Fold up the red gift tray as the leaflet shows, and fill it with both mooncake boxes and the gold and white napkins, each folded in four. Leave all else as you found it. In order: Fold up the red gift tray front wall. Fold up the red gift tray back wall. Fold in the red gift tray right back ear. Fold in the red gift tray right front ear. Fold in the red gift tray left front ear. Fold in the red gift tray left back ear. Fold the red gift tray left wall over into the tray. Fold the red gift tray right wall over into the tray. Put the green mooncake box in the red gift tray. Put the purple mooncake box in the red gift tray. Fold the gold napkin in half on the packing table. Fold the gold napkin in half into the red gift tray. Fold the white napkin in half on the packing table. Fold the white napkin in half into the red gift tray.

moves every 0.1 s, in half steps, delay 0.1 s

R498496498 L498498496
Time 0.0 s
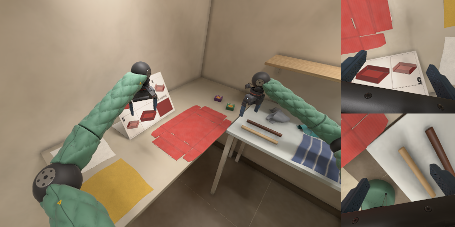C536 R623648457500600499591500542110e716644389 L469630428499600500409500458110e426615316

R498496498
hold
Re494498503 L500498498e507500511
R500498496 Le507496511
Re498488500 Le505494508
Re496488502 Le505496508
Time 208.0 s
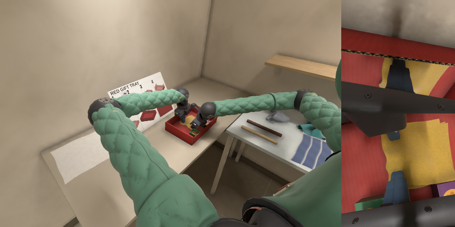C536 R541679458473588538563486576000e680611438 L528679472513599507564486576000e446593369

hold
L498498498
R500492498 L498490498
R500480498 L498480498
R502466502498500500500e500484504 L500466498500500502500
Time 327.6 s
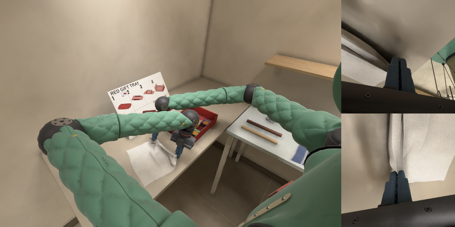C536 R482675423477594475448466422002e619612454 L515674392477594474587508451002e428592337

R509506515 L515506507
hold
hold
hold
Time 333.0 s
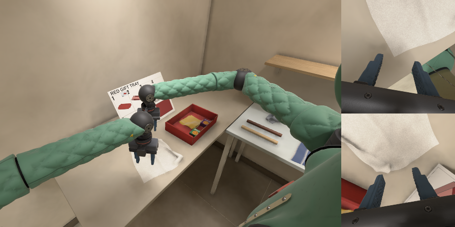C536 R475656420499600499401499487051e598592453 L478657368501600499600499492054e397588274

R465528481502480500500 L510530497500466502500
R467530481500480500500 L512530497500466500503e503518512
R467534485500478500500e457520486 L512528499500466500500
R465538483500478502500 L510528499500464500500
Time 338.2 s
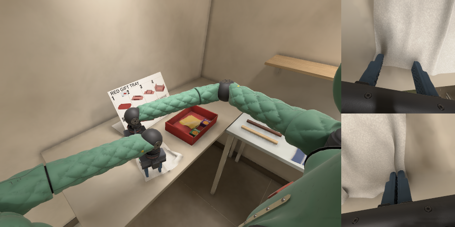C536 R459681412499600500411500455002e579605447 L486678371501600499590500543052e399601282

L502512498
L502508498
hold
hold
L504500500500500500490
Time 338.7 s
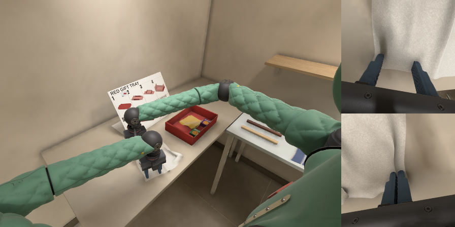C536 R459681412500600500411500455002e579604447 L486681370501600499590500543052e400602283

L504500500500500500490
hold
L502500498
L502500498500500500494
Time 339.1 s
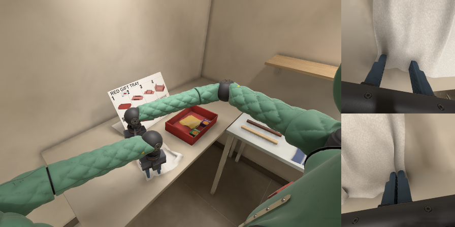C536 R459681412499600500411500455002e579605447 L486681371501600499590500543042e400602283

hold
hold
hold
L504500500500500500492
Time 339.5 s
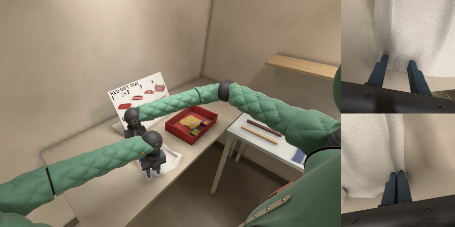C536 R459681412499600500411500455002e579605447 L486681371501600499590500543036e400602283

hold
hold
L502500498
L502500498500500500493
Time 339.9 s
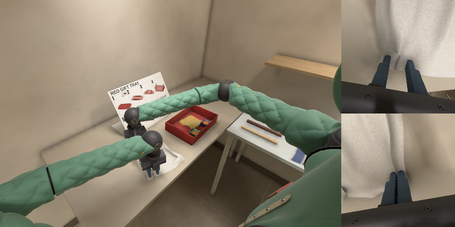C536 R459681412500600500411500455002e579605447 L486681371501600499590500543028e400602283

hold
L504500498500500500492
hold
L502500498500500500495
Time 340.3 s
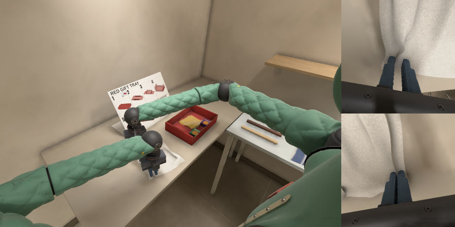C536 R459681412499600500411500455002e579605447 L486681371501600499590500543014e400602283

hold
hold
hold
L504500500500500500495
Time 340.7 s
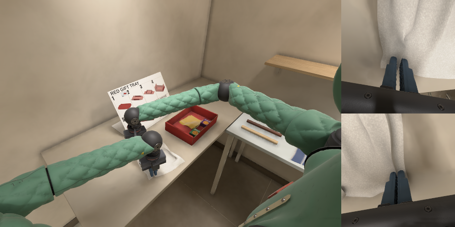C536 R459681412499600500411500455002e579605447 L486681371501600499590499544008e400602282

hold
hold
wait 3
R502490500500496500500 L506490502500496500500
R502478502500494500500 L510478505500492500500
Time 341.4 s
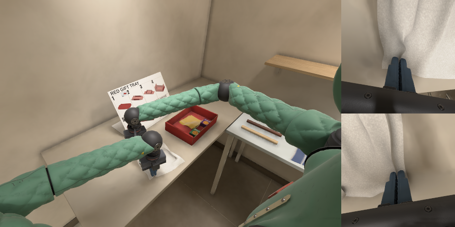C536 R459681412500600500411500455002e579605447 L486681371501600499590499544002e400602283

R506460504500492500500 L517462509500492500500
R511446507500490500500e504474504 L523448514500492500500
R517432511500490500500 L527434518500490500500
R519424516500492500500 L526424520500490502500e507466535
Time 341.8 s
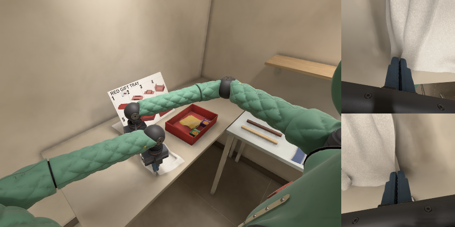C536 R460673414499600501414500449002e581601448 L489673373501600500587499549002e400600286

R521420516500492500500 L528420522500490502500e509460539
R523420516500490500500 L532420523500490500500
R527424518500490500500 L536424525500490500500
R528424520500490500500e523468508 L540422527500492500500
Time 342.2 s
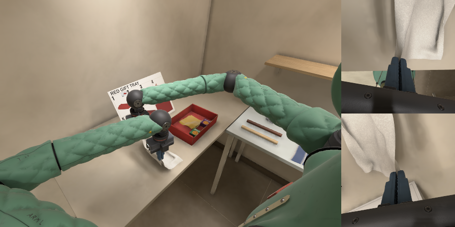C536 R464658417499600501417500444002e585593450 L495657378501600500583499555002e402592293

R534428523500490500500 L544426532500492500500
R538432525500490500500 L546430532500490500500
R544440526500490498500 L551438534500490500500
R546436528500492500500e541476509 L553436536500490500500
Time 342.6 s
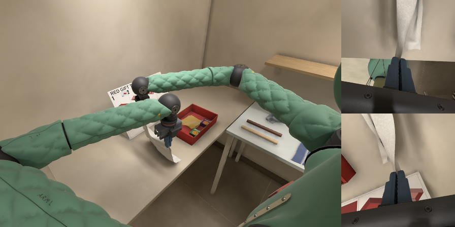C536 R471644422499600501421500438002e593585452 L504643384501600500580499561002e406584303

R548438528500492500500e540472507 L555440537500492500500
R550440530500490500500 L555442537500492500500
R550440530500490500500 L557442537500490500500e537474561
R546442528500490500500 L555442537500490500500e537466557
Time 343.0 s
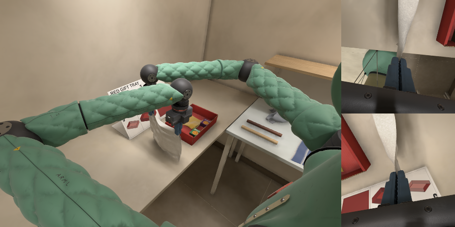C536 R480632428499600501426500433002e603579454 L515631392501600500576500565002e413578316

R540450523500490498500 L548452532500490500500
R531460517500490498500 L540460525500490500500
R521468512500492500500 L530468521500490498500
R514476505500492500500 L523476514502492498500
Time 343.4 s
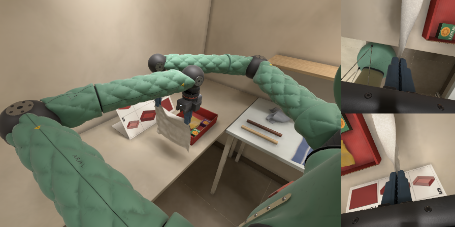C536 R488622433499600500430500428002e612575455 L524621399501600499571500571002e420571326

R508484503 L511486507
L504492500500498500500
L500498496
hold
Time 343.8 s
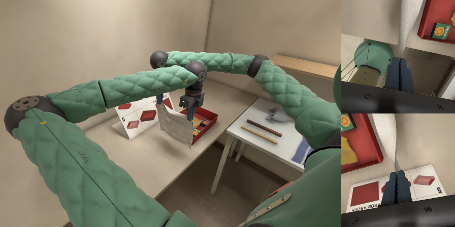C536 R490620434499600500432500427002e614574455 L526619401501600500569499573002e423569329

hold
hold
R498496496 L498498496
L497498494
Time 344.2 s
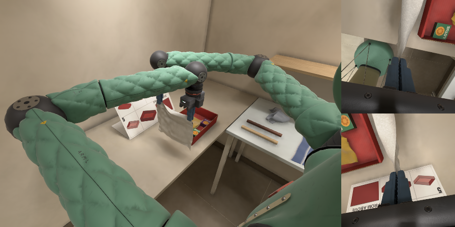C536 R490620434499600500432500427002e614574455 L527620401501600500569499573002e423569329

hold
R498498496
hold
hold
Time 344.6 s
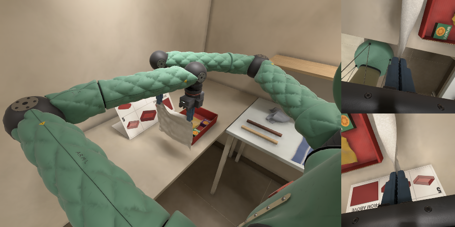C536 R489620434499600500432500427002e614574455 L526620400501600500568499573002e423569329

R500496496 L500496498
hold
hold
hold
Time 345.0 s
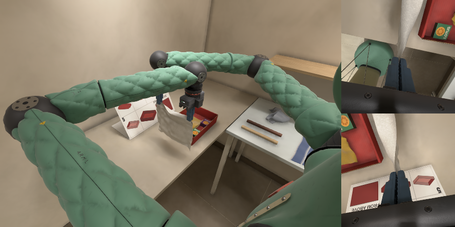C536 R489620434499600500432500427002e614574455 L526620400501600500568499573002e423569329

hold
hold
R502518500 L502520500
R506542504 L506542502
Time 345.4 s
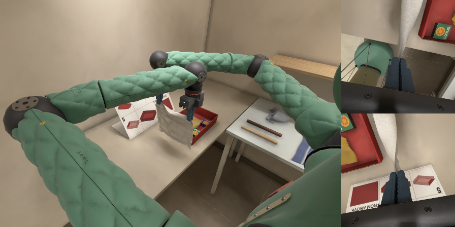C536 R489620434499600500432500427002e614574455 L526620400501600500568499573002e423569329

R506556502 L504556502
R500554498e492530501 L500554498
R487550483e474524498 L487550483
R474542470 L476542470e478532474
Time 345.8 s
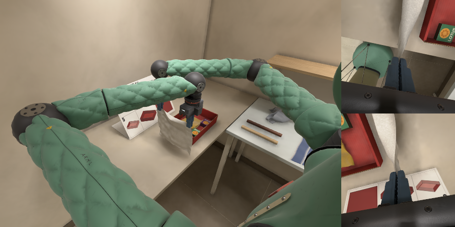C536 R490632435499600500432500427002e615579456 L527631401501600499568500573002e423575330

R463540457 L465538457
R458536452 L460538453
R454554446500498500500 L454556444
R452558448 L452558446
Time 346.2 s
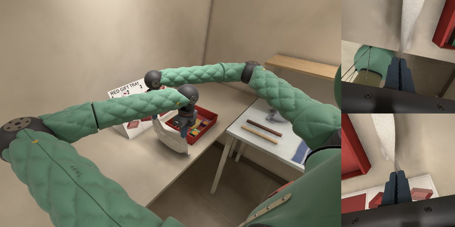C536 R482641426500600500432500427002e607582455 L519641392501600500568499573002e417580322

R450566446 L450564444
R451570442 L450568444
R453570442e455534488 L450570444e466540431
R453570442e430548478 L452570444500500502500
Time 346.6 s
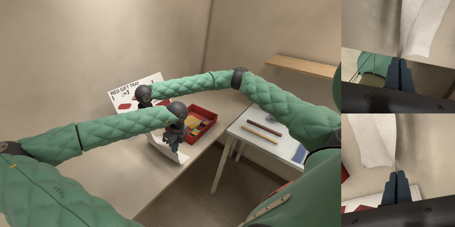C536 R472655416500600500433500426002e594590453 L509655382501600500569499573002e409588309

R452566444e432552476 L454568446
R453566442e428554472 L454566446
R456552450e440538475 L456556452
R464542455e444532475 L461544457
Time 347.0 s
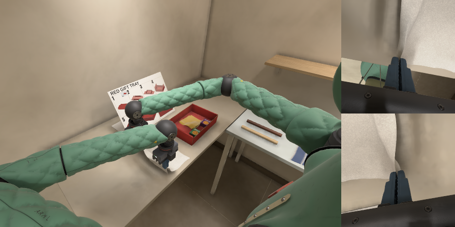C536 R462669404500600500433500426002e581597448 L499669371501600500569500573002e403595295

R473530468 L473530466
R482520476 L482520476
R491522485 L491522485
R498524496 L497524494
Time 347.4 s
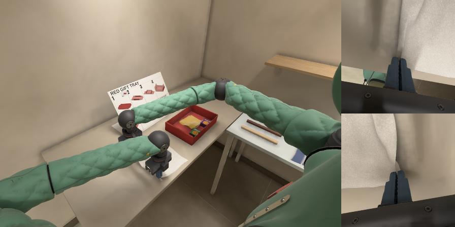C536 R456676398500600500433500426002e573602445 L493676364501600500569500573002e400599284

R500524500 L500522500
R498518498 L500518498
R493510489 L495510492
R488502481 L487504483
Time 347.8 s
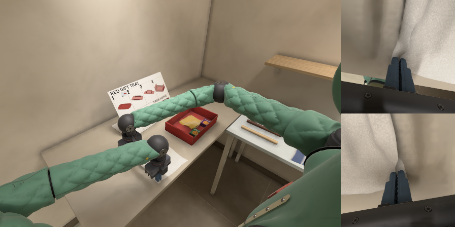C536 R455681397500600500433500426002e572605444 L492680364501600499569500573002e400602283

R482496476 L482500478
R484498479 L484500479
R491498487 L491500485e494494481
Le498496496
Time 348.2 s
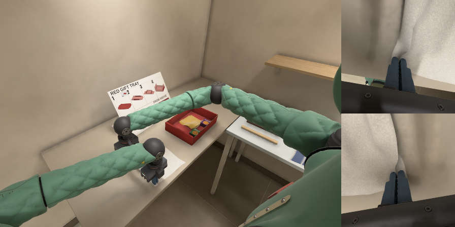C536 R452681393500600500433500426002e568606442 L489680360501600500569499573002e398602277

hold
hold
hold
hold
R498498496500500500514 L500500496500500500514
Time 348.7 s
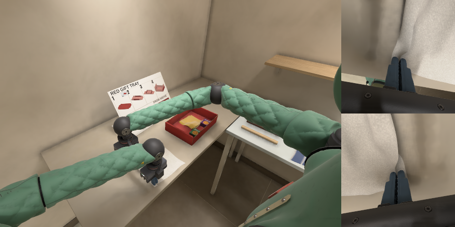C536 R452681393499600500433500426002e567606441 L488680360501600500569500573002e398601276

R497498494 L497500494500500500515
R497498494 L495500492
R497498494500500500515 L497500492500500500519
R497498494 L497500492
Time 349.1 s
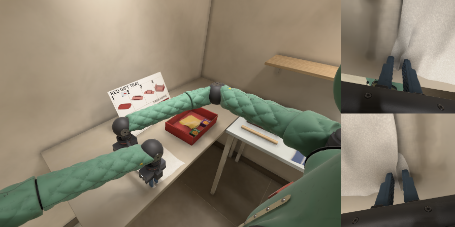C536 R450681392500600500432500426024e566606441 L487681358501600500569499573025e398601274

R497498492500500500507 L497500492500500500508
R497498494 L497500492
R497498494500500500507 L497500492500500500508
R497498494 L497500492
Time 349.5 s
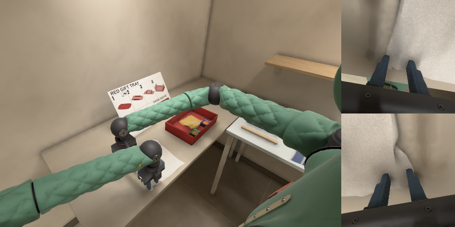C536 R449681391500600500432500426038e565606440 L486681357501600500569499573041e397601272

R497498492500500500508 L497500494500500500508
R497498492 L497500494
R497498494500500502507 L497500492500500500507
R497498494 L497500492
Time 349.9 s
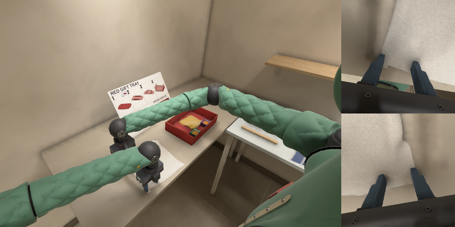C536 R448681390500600500432500426052e563606439 L485681356501600500569499573056e397601270

R497498494 L497500492
R498498494
R500496496 L500498496
R502484500 L502486498
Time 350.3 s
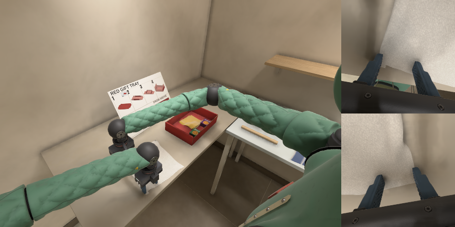C536 R447681389499600500432500426053e562607439 L484681355501600500569500573055e396601268

R506470502500502500504e494484500 L502472498500502500500
R517456517500514500500 L495450492500514500500
R527450532500528500500 L487440485500526500500e494462473
R535446541500536500500 L483438485500534500500
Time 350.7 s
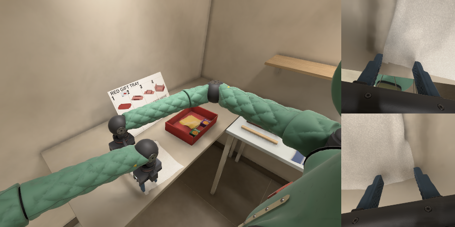C536 R449675391500600501428500431056e563603440 L482674353501600500573499568056e396598266

R537450541500536500500 L485448489500536500500
R537456539500534500500 L484458497500536500500
R539460537500536500500 L486466503500536500500
R539466533500536500500 L485472507498534500500
